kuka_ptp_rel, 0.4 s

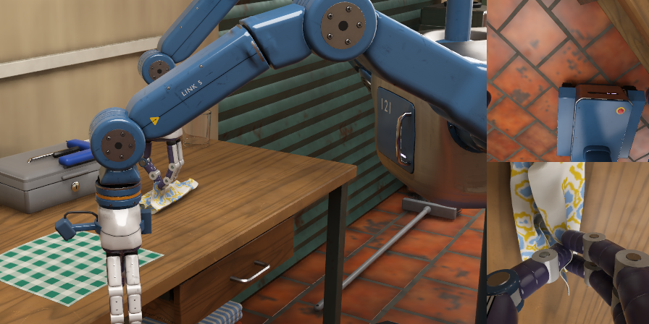R joints 141 20 98 -22 -44 -145, 537 -328 60, -3 2 -100, -84 53 3, 0, tips 0 -5 146, 12 3 147, -12 4 147. L joints 125 0 66 0 -57 90, 660 225 70, 0 0 -100, 0 -100 0, 126, tips 0 75 145, 12 -74 147, -12 -74 147. Torso joints 616. Camera 717 1201 567, -21 -93 -29, -98 22 1

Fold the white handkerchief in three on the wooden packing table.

R: PTP_REL {A1 0.18, A2 0.22, A3 0.29, A4 -0.36, A5 0.08, A6 0.20}
